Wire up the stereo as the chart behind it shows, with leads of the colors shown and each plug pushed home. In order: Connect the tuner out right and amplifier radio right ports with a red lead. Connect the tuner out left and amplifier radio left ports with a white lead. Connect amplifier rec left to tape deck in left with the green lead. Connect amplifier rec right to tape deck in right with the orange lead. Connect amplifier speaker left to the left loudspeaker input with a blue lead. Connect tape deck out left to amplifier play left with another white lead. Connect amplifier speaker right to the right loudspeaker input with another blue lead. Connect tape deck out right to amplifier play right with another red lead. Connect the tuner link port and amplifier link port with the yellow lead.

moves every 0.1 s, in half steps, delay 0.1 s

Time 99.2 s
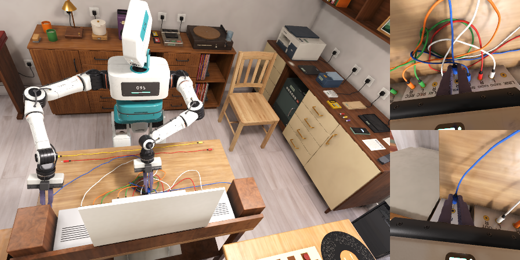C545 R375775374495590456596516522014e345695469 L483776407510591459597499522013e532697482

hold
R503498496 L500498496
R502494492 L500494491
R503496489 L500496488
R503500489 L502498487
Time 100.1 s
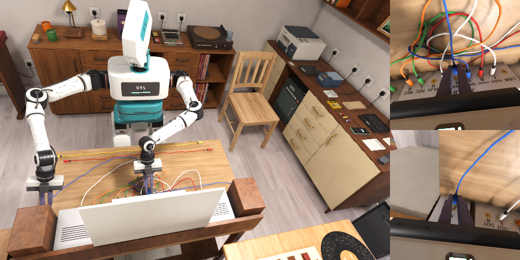C545 R376774370495590456596516522014e348695467 L484775404510591459597499523013e530698482

R503500489 L502498487
R503500489 L501498490
R500500488 L502498487
R502500487 L503498485
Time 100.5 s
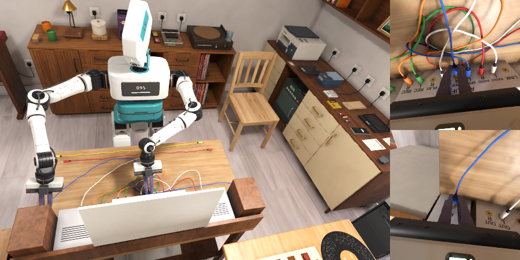C545 R376774368495590456596516522014e350696465 L484775402510591460597499523013e529699481

R503500485 L503498485
R501500486 L501498486
R501500486 L503498485
R502500483 L504498482
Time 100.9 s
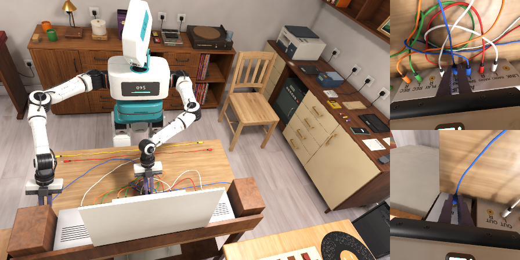C545 R377774367495590457596516523014e352697464 L485775400510591460597499523013e528699481

R503500480 L503498477
R505500476 L504498475
R504500475 L504498475
R504500475 L503498477
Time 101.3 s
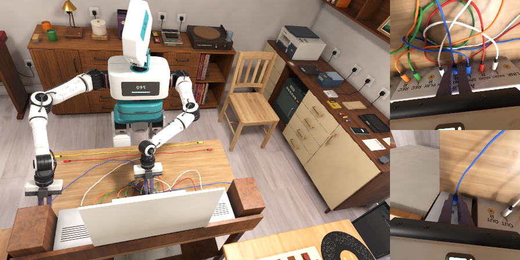C545 R377774365495590457596516523014e354697463 L485775398510591461597499523013e526700481

R504500479
hold
hold
R502502495 L499498494e506488503
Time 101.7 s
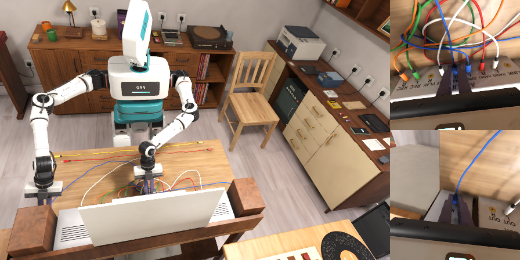C545 R377774364495590457596516522014e355698462 L485775397510591461597499523013e525701480

R499502503 L497498502
R500502504 L497498504
hold
hold
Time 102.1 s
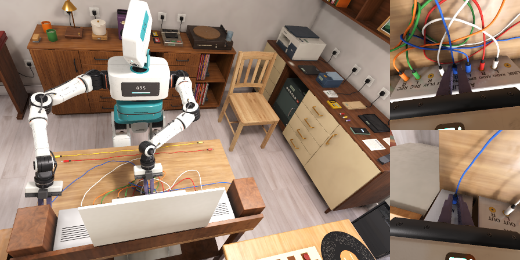C545 R377775364495589455596516522014e353697463 L485775397511591459597499523013e527699481

L500498500
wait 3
R500502504502500499514 L499500503500500500514
R500502504502500499509 L499500503500500500509
hold
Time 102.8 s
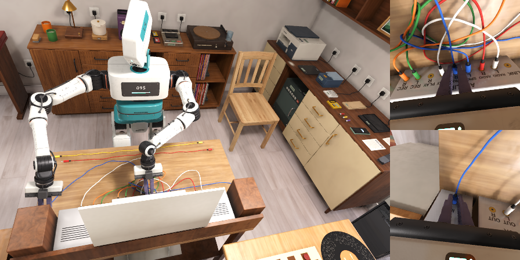C545 R377775364495589455596516522014e354697463 L485775397510591459597499523013e527699481

hold
hold
L502500499
R498498501 L500498500
R500486509 L498486508
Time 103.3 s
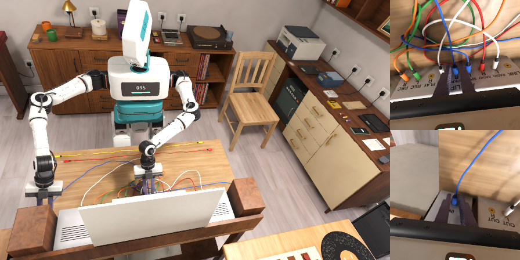C545 R377775364495590456596516522023e353697463 L485775398510591459597499523022e527699481

R500470521500500500497 L494472522
R501456538500506500507 L505458538500494500503
R501452555499514498500 L521454555500486500500
R499468560499524498500 L545466564500476500500
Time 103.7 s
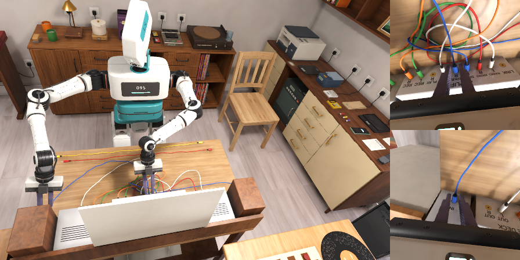C545 R377769369495590456597516520019e349694466 L485769402511591459597499524022e530695482

R499490560498534497500 L564488570500468500500e556470526
R499502560500538496500 L573502569503462501503
R499504560500540496500 L573504569503460501494
R500502557500540496500 L570504568502460499500
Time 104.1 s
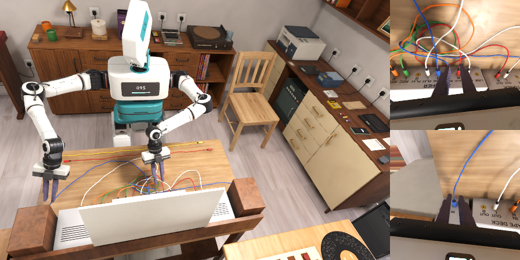C545 R377765382487589456599514498020e342691472 L497765416519590462589500545025e542689488

R499502556498538497500 L571506566502460499500
R500504557498538497500 L570506564502460499500e541490528
R500506557500538496500 L568504565500460500500e540488530
R499504556500540496500 L568504565500460500500e541494532
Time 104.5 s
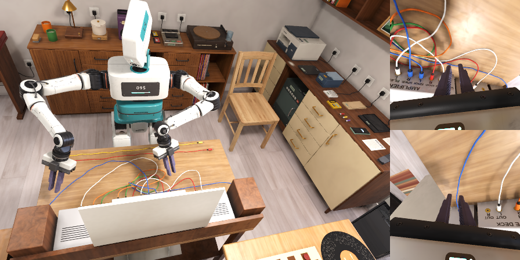C545 R377766394477589460594510469020e340690474 L512766431530590469573500569019e552687494

R497504557498540497500e501492502 L570506564503460501500e541500532
R497504557498538497500 L570506564503460501500e539502533
R499504556500538496500 L567504566502460499500e538500536
R500504557500540496500 L565502567502460499500
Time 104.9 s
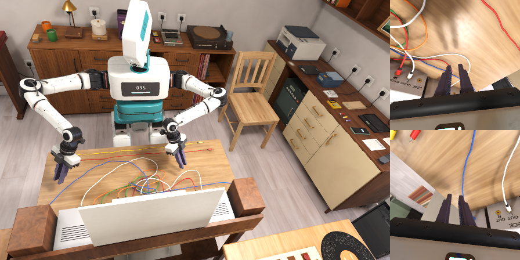C545 R376766407469589466582507443020e339689475 L527767445537591479549501587019e562686501

R501504559500538496500 L566502564502460499500
R503502558498538497500 L567502566500462500500
R502502556498538497500 L566504569500462500500
R503504558500538496500 L567504570502460499500e536504553
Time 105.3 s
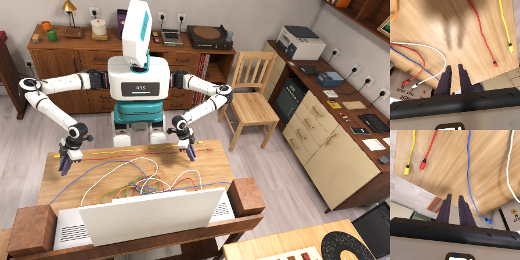C545 R376767419463590475562503422020e339689475 L542767459541591490521501598019e571688511

R502506561500540496500 L568506572502460499500
R499506564498540497500 L569508574502462499500
R495508569499538498500 L570510576500466500500
R480512566501528497500 L561512573500474500500
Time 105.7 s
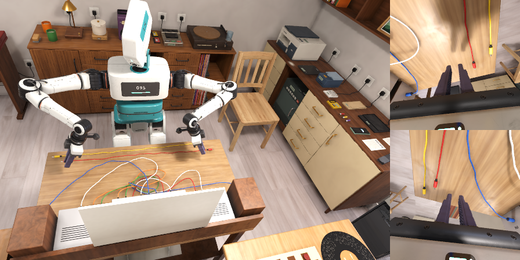C545 R377768433460590485537500407020e338690476 L557768475542591503492500600019e580690525

R464516559501516497500e464514538 L548516565502484499500
R461516545500508500500e462510542 L533516550
R468514529 L522512536
R481508515 L512508521
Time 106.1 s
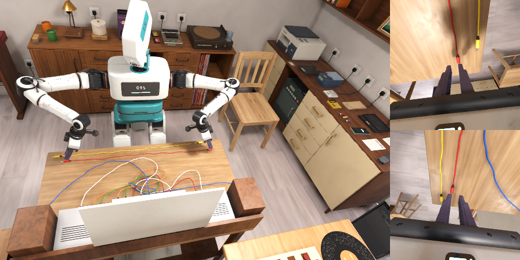C545 R370771445460591490523499403020e331693483 L567772489541591509479500598019e586695540

L504502507
hold
hold
hold
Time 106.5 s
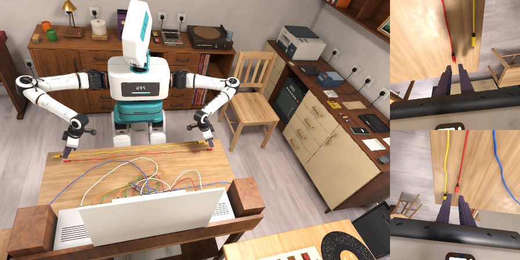C545 R368772447459591490522500403020e330694486 L569772492542591509479500598019e586696544

hold
R496516497e501492497 L500516500e501492493
R495530496 L499532498
R497542495 L497542499500498500500
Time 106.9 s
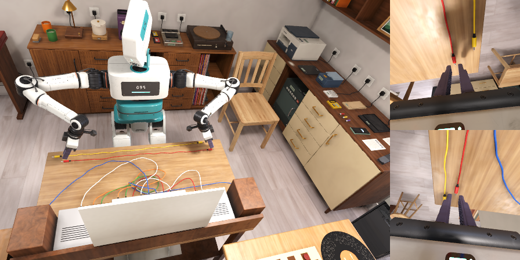C545 R367774447459591491522500403020e330693485 L569775492542590509479500598019e586696543

R498548497 L497544499
R501540497e504520491 L497536499
R502530499e502520495 L498528501
R500516500
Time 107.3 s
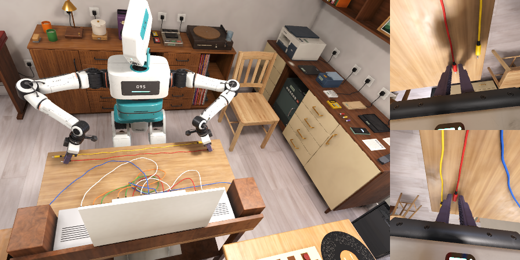C545 R367783446459591491522500403020e331696483 L568783492542590510478500598019e586697540

L500504500
hold
R500504500501500497481 L500502500500500500481
hold
R500504500500500500500
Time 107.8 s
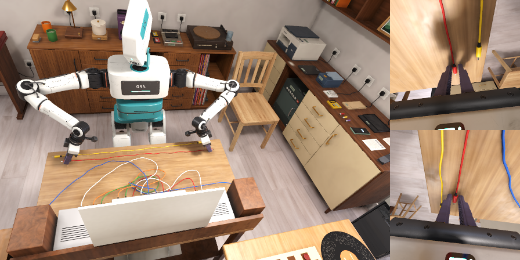C545 R367784446459591491522500403020e331697483 L568784492542590509478500598019e586698539

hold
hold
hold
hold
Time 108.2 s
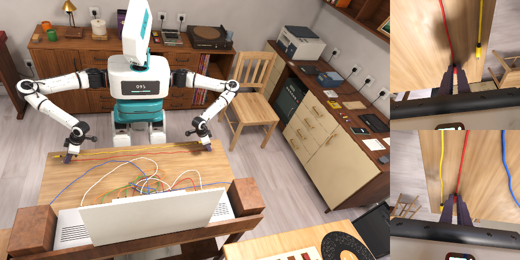C545 R367784446459591491522500403011e331697482 L568784492542590509478500598010e586698539

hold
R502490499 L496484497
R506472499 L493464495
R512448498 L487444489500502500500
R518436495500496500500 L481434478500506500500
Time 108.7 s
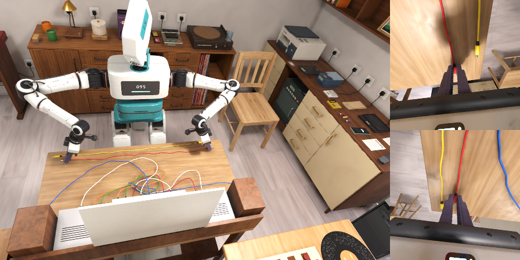C545 R368780446459591491522500403011e331696483 L567779491541591509478500598011e586697539

R524440477500484500500 L477440451500514500500
R529452461500474500500 L473454423498524501500e480468447
R527472450501468502500 L473474403498530501500e473472435
R523492446500466500500 L477488394498532501500e470480434
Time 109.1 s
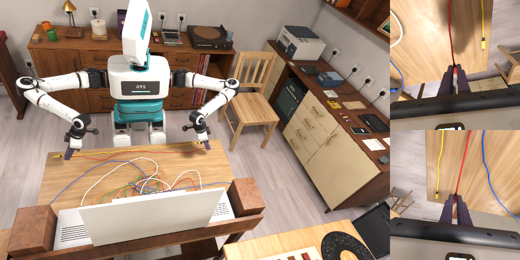C545 R374768440461591485536500407011e332692482 L562767478542591503492500600010e583691533

R520500445500466500500e509488491 L476496392497534502500
R520500450500466500500 L468496394497536502500
R520498450499466498500 L459496397497536502500
R518500451499464498500 L449498400495536503500
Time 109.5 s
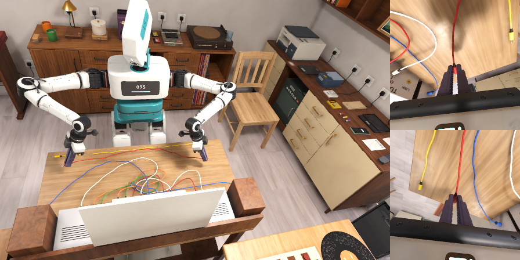C545 R378767429466591476558501419011e336690478 L556766455540591492517501599010e576688518

R518500451498464501500 L438500409495538503500
R521498452498466501500 L429500418497538502500e461498451
R521498452499466498500 L419500428497538502500e457496451
R521500452499466498500 L409500439497536502500e457500455
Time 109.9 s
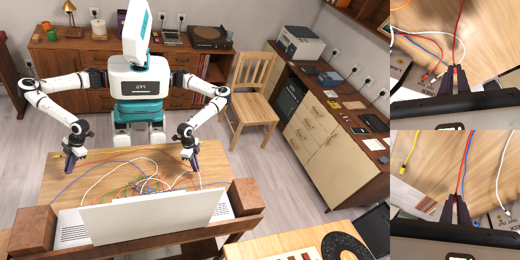C545 R383767418473591468578501437011e337690477 L542766436535592480543503590010e567688506

R521502452499466498500 L406500450497536502500e457502460
R521500452500466500500 L404500455497534502500e456502463
R521498452500466500500 L401502459497534502500e455502464
R521498452497464499500 L401504459497534502500e453506465
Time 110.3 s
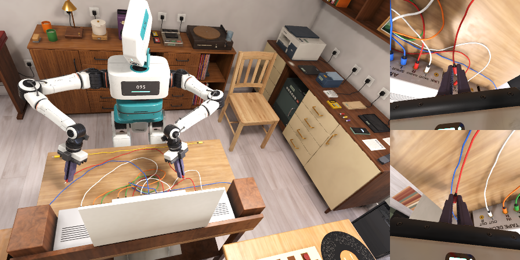C545 R387767408483591462591501459011e338690476 L521766425527591470565506576010e557688497

R519498453497464499500 L400506457497534502500e449506466
R519498453500466500500 L400504457497534502500
R522498453500466500500 L399502458497534504500
R525500454500466500500 L397502459497534504500
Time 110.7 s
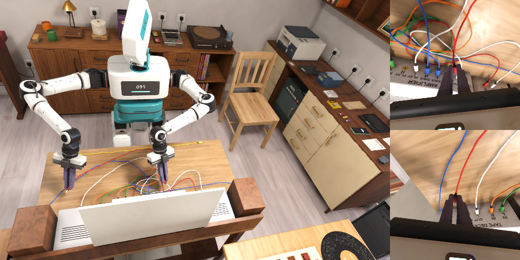C545 R392767397493591459599500484011e340690474 L499767416517591463582507556010e545689489

R524500452497466499500 L398500461497534502500e437508473
R522502453497466499500 L400500460497534502500
R519504455500470500500 L410504461497530502500
R520510457500474500500 L424512467497524502500
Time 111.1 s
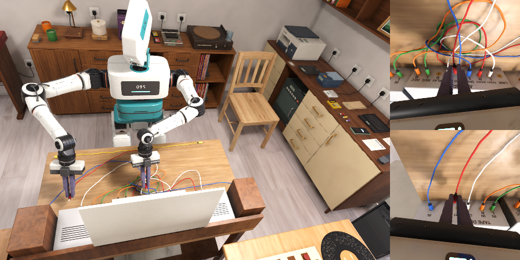C545 R397767387504591458600500510011e343692471 L477767407506591459594509534010e532692483

R517520461500482500500 L448520467498518501500
R511530466500488500500 L468528467498512501500
R508530473 L485532474
R504524482 L496528481
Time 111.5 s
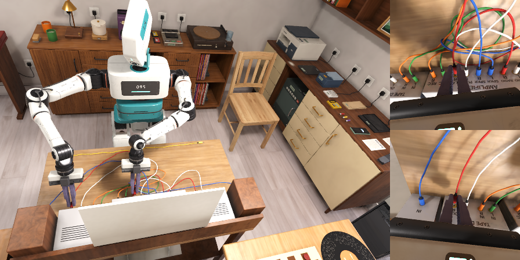C545 R400772379509591460598500522011e349694466 L466772400501590457597510522010e521698480

R502514492 L502516492
hold
R500500500
hold
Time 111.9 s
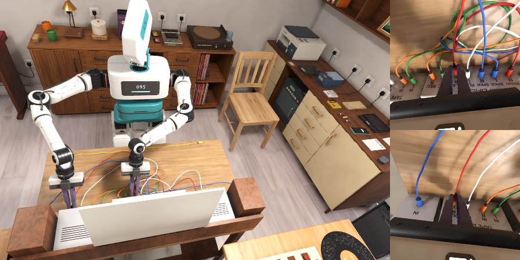C545 R401775377509591459598500522011e351696464 L466775399500590457597510522010e519701479

hold
L500500500
R501498502 L499500498
R504494503 L498498497
R504494500 L497498495
R504498495 L499498494
R502500492 L501500493
